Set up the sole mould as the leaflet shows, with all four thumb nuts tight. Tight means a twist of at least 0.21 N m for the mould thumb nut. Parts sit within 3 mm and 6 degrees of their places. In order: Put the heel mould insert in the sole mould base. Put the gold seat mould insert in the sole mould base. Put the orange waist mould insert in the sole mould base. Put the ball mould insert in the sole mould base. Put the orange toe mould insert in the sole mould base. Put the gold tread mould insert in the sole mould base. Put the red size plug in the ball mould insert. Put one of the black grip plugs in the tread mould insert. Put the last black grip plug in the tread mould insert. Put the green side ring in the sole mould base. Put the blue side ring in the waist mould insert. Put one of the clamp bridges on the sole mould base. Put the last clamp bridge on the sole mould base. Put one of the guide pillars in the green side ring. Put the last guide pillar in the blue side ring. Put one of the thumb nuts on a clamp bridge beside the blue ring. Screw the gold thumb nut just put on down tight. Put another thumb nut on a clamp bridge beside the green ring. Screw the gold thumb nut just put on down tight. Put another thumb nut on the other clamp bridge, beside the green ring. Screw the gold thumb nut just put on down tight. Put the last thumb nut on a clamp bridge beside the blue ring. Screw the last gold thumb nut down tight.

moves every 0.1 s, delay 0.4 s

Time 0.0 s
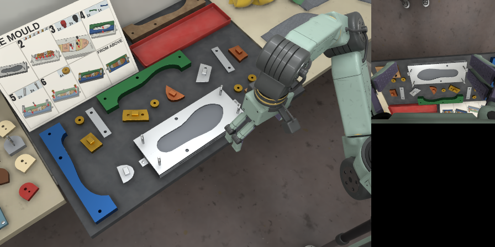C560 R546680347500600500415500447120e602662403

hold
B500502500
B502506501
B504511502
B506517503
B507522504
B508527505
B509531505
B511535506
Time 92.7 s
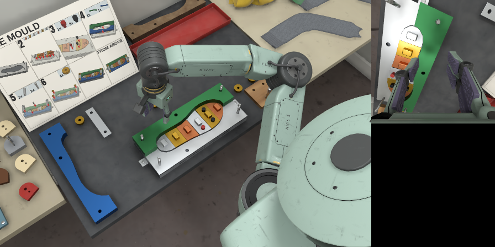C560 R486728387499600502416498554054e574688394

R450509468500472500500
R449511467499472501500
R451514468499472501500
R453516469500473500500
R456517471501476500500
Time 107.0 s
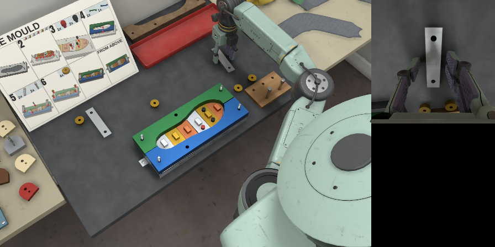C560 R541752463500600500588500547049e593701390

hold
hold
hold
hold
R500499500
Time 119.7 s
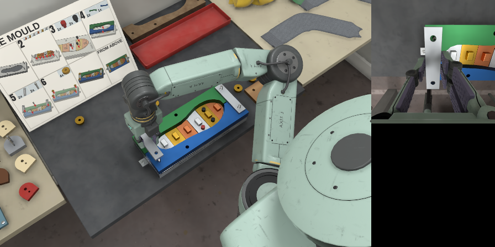C560 R480730365499600501580500559028e566680393

R500501501
R500502501
R500502500
R500502500
hold
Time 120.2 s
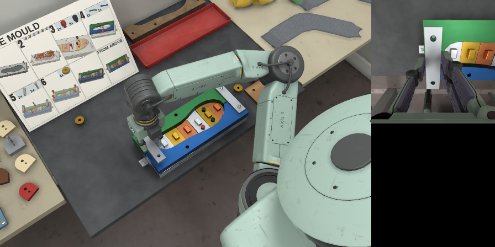C560 R481732365500600500580500559028e566681393

R499501501
hold
R500501500
R501501500
hold
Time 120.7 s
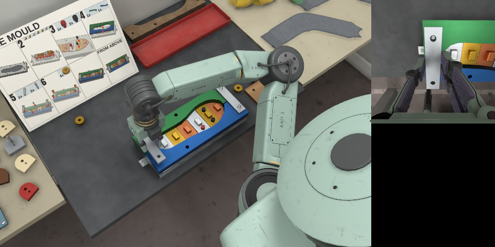C560 R481733365500600500580500559028e566682393

R500500500
hold
hold
hold
R501504500
R501509500
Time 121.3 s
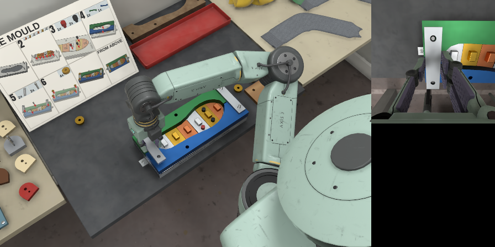C560 R481734365500600500580500559028e566682393

R501510501
R500509501
R500507500
R500505500
hold
hold
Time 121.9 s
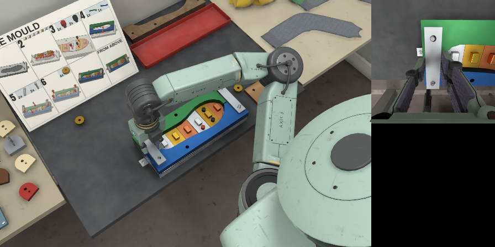C560 R481737365500600500580500560028e567683394

hold
R500500500500500500514
hold
hold
hold
hold
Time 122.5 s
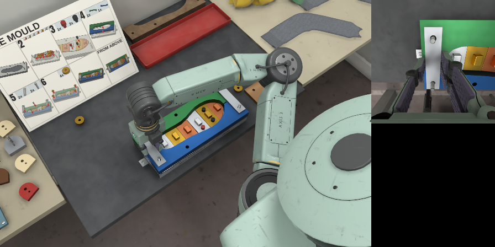C560 R481740365500600500580500559028e567684394

hold
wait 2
R500490500
R502480501500501500500
R514476508500505500500
R527478517500510500492
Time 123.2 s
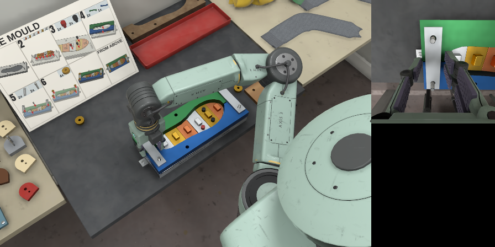C560 R481740365500600500580500559042e567684394

R540482526500515500500
R549485531500519499500e555504484
R553491533500520499500
R555495534500520499500
R555495534500520499500
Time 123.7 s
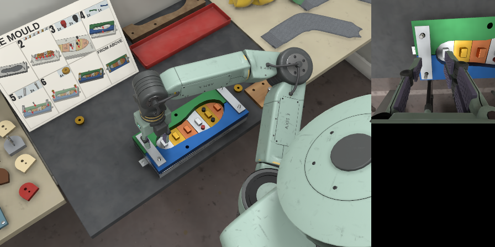C560 R487731369499600500585500553042e574681391

R555494535500520499500
R555496537500521499500e542502467
R555498537500521499500e537493462
R555501536500521499500e531495465
R553503534501520500500
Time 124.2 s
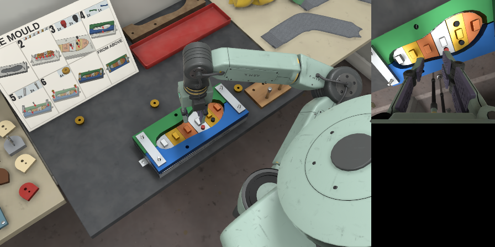C560 R512726384499600500597501523034e603685379

R553504533501520499500
R553504533500520499500
R554505534500520499500
R555506535501520499500
R551508533501519499500
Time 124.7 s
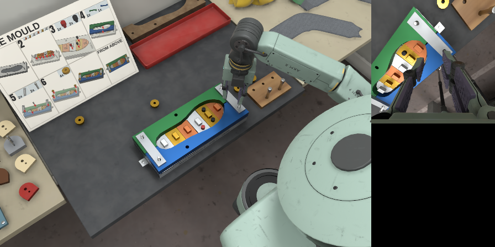C560 R546725404499600500598501481034e622685360

R545510530500517499500
R537512525500514499500
R529513519501511499500
R518513512501507499500
R509512506501504500500
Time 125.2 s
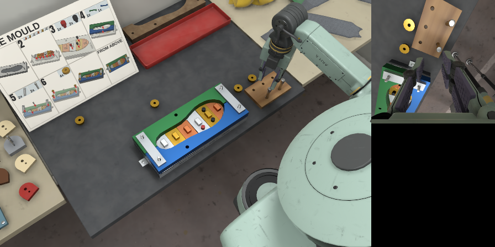C560 R572727419499600500586500449034e629688352

R503507503
R501502501
hold
hold
R500508500500500499500
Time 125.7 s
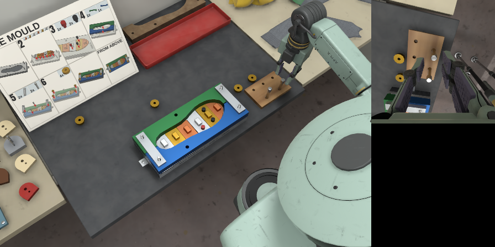C560 R588734429499600500573500432034e630691351

R500516500
R499517500
R499511499500500500466
R500505499
hold
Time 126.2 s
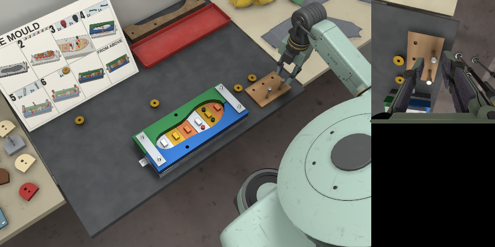C560 R589735430500600500573500432034e630692351

hold
hold
hold
hold
hold
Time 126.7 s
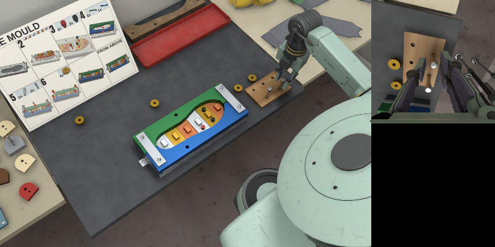C560 R589741429500600500573500432027e631694351

hold
R500497500
R500493500
R500488500
R500484500
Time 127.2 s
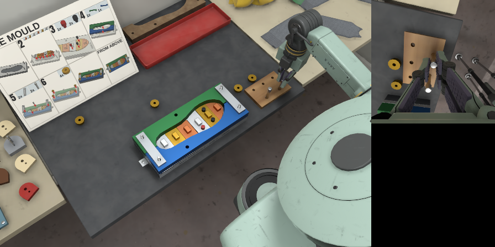C560 R589741429500600500573500432012e631694351

R500482499
R500483500
R500490500
R500496500
hold
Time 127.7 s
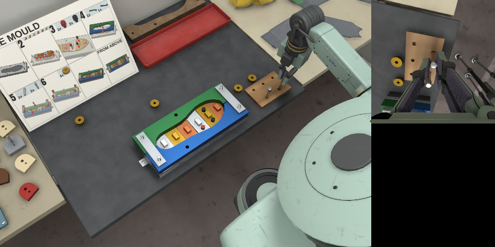C560 R589736429500600500573500432012e630692351

hold
R495489499500499500500
R488479496500497500500
R473474490500491500500e492489507
R456475484500486500500e490490510
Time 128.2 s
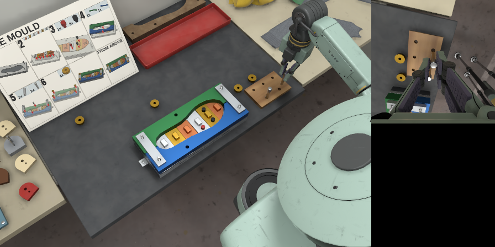C560 R589731429500600500573500432012e629689351

R444480480500482500500
R438486476500480500500
R436490474499480500500
R437493474499480500500
R436496473500479501500
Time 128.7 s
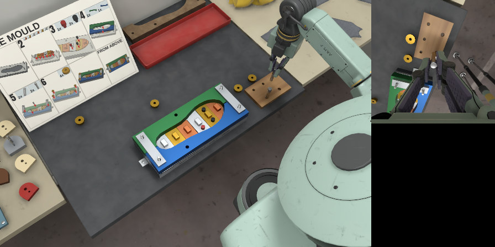C560 R577721426500600501581500441012e626685354

R435499472500479501500
R434503473500479501500
R436506475500480500500e463499531
R439509476499480500500e460500530
R446511479499482501500e462501525
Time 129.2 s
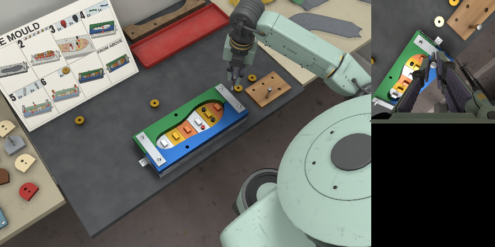C560 R540716411501600501598499479012e616679365

R454513482500485501500
R465515487500489501500
R478514492500493501500
R490512496500497501500
R496508498
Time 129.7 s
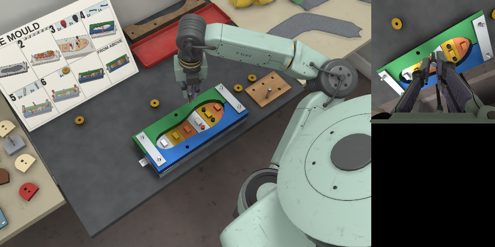C560 R507720399501600501599499515012e595677381

hold
hold
hold
hold
R501503500
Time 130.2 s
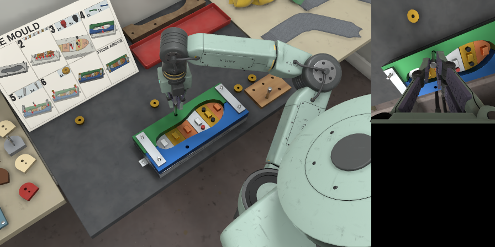C560 R499726396500600501597500524012e588679386

R501506500500499500500
R500506500
R500504500
R500502500
R500502501
R500503500
R500503500
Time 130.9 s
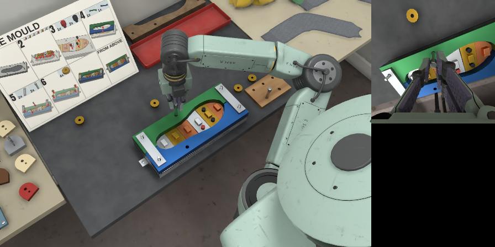C560 R499728396500600501597500525012e588680386

hold
hold
hold
R501506499
R501511499
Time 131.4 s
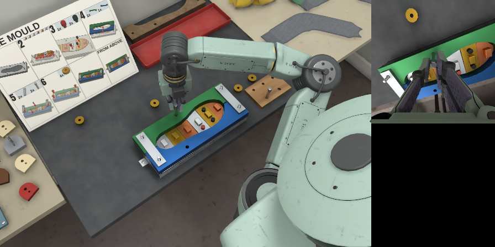C560 R499729396500600501597500525012e588680386

R500512500
R500510500
R500509500
R500508500
R500505500
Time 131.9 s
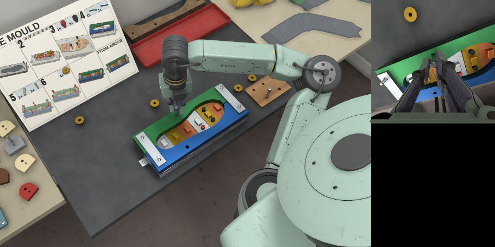C560 R499733396500600501597500525012e589681386

hold
hold
R500501500500500500516
hold
hold
hold
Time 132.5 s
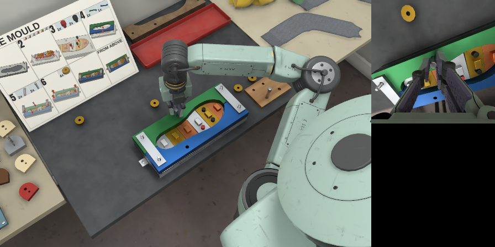C560 R499736396500600501597500525012e589683387

hold
hold
hold
hold
R500489500
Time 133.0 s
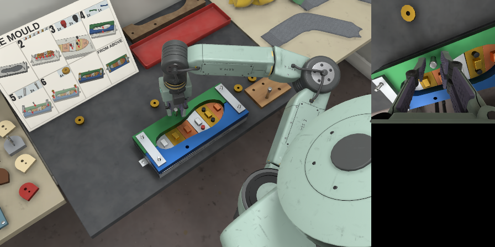C560 R499736396500600501597500525028e589683387

R501477500
R505469502500498500500
R512469504500494500506
R530476511500485500500
R548485517500476500500
R558494521499471500500e544516480
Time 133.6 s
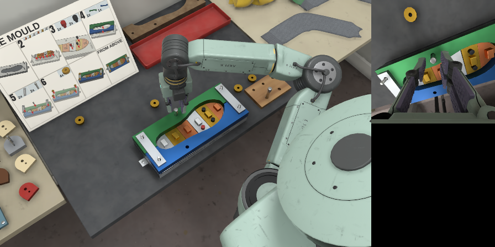C560 R500730396500600501597500525028e589681386

R563499523500468499500e545507471
R563502523500467499500e541505469
R564504524500467499500e538503466
R562508523500467499500e533500465
R563511522500467499500e529503467
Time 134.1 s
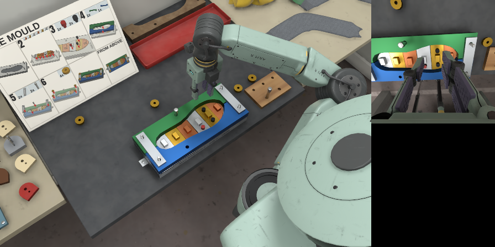C560 R522721403499600501580500560034e603684379

R561514520500469499500e524503470
R557517518500471499500e520508475
R546518514500476499500e514504480
R535518510500482499500e510503485
R521516506501489499500e506504492
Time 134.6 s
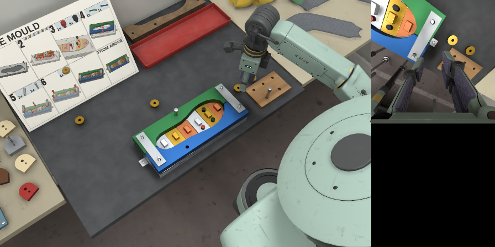C560 R556724415499600500531500595034e623686360

R510513503500494499500
R503508502
hold
hold
hold
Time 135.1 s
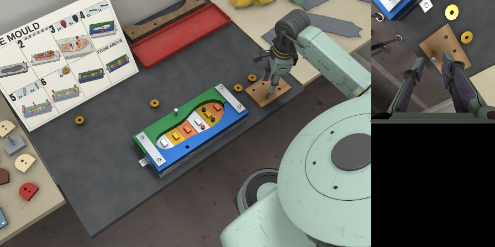C560 R576733420499600500498500600034e630689350

R500508499
R500515499501500500500
R500514499
R500509499500500500467
R500505500
hold
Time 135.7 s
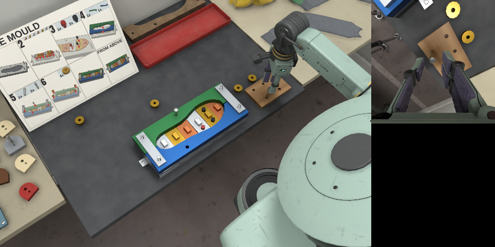C560 R576735421500600500496500600034e631691350

hold
hold
hold
hold
hold
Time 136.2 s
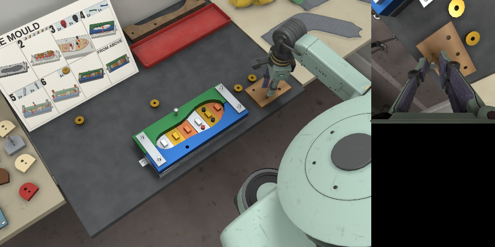C560 R576741420500600500496500600019e631693350

hold
R500497500
R500493500
R500487500
R500483500
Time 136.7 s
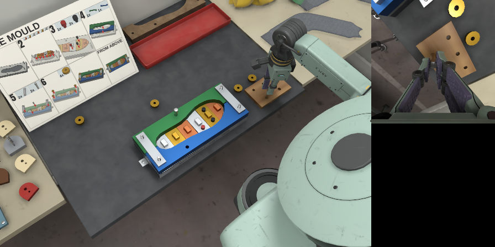C560 R576741420500600500496500600012e631693350

R500482500
R500483499
R500490499
R500497500
hold
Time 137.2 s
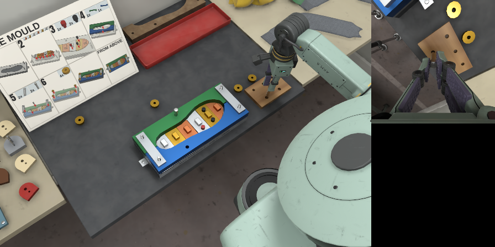C560 R577735420500600500496500600012e631691350

hold
R496491497500496500500
R491482493500489500500
R480478484500475500500
R470478475500463501500e495489501
R465483470500456501500e494487501
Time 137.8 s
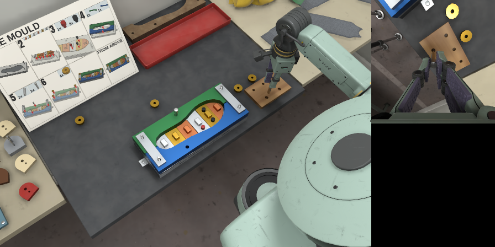C560 R576731420500600500496500600012e630688350

R462487468499452501500e493495508
R461491468499451500500e492500514
R460493468499450500500e489493513
R460494468499450500500e486495518
R457496468499450501500e482504527
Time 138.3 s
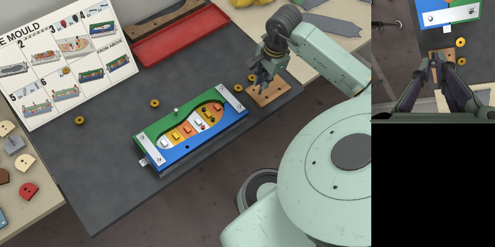C560 R564721410500600501447499585012e628684350

R458499469498451501500e479506530
R458500467498450500500e476494525
R458501467499451500500e472494527
R458504467499451500500e466503534
R460508470499453500500e463510536
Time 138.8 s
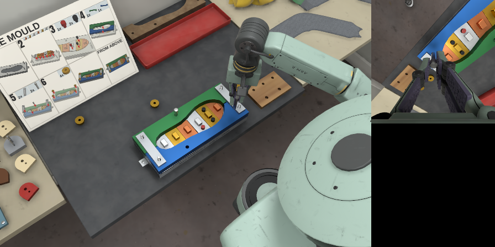C560 R542717393500600500400500508012e622683360

R464509473499457500500e461511533
R471512476499464501500e467512526
R478515480499473501500
R486515487499483501500
R493513494500492500500
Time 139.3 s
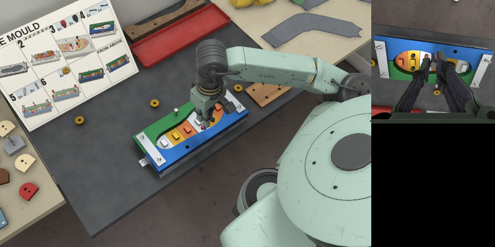C560 R521718378502600499427500431012e605683377

R498508498500497500500
hold
hold
hold
hold
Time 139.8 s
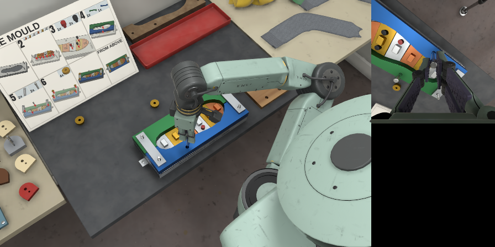C560 R509726368502600499472499404012e593688387

R500502500
R500505500
R499505500
R499504501
hold
R501502500
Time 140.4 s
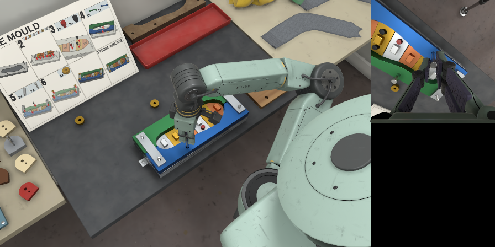C560 R509727368502600499473499404012e593689387

R501502500
R500502500
hold
hold
hold
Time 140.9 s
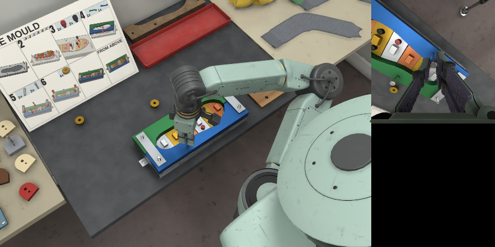C560 R508729368502600499473499404012e593690387

R501506500
R501511500
R501512500
R501509501
R500508500
R500508500
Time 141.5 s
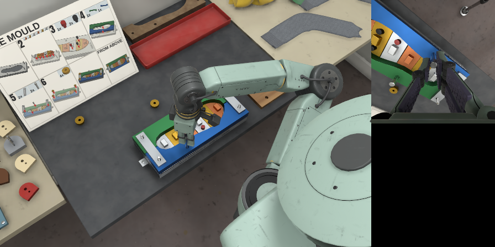C560 R508730368502600499473499404012e593691388

R500505500
hold
R501500500
hold
R500500500500500500516
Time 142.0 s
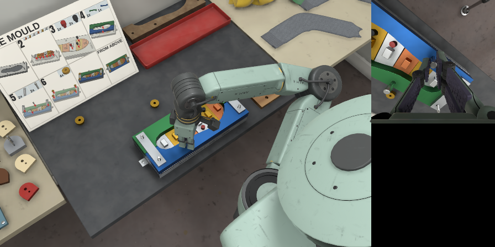C560 R509735368502600499473499404012e594694388

hold
hold
hold
hold
hold
